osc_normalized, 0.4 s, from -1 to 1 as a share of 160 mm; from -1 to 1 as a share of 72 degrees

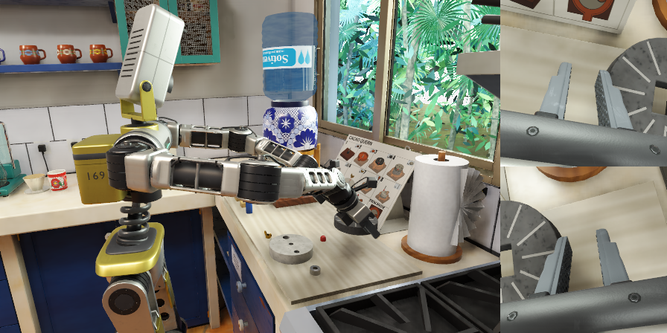R 672 -161 91, 63 6 -77, 10 -99 1, 27. L 657 13 90, 64 8 -77, 12 -99 -1, 26. Base. Camera 223 -969 531, 13 96 -27, 99 -14 -4

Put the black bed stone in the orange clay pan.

[-0.039, 0.125, 0.164, -0.002, -0.001, -0.047, 0.45, 0.010, 0.133, 0.156, -0.001, -0.003, -0.046, 0.46, 0.000, 0.000, 0.000]
